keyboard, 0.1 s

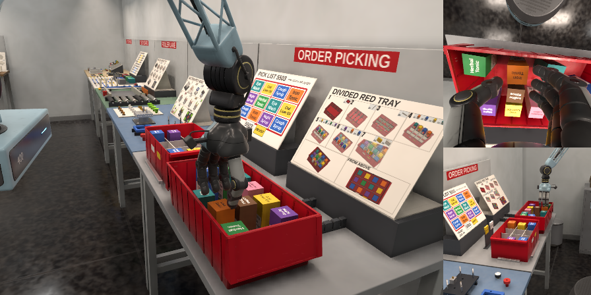R 14 342 702, -1 100 3, -47 -3 88, 58, tips 0 -41 176, 30 39 179, 0 40 178, -30 39 178. Base. Camera 508, 1 31 95, 100 -2 0

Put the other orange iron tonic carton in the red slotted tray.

> f3
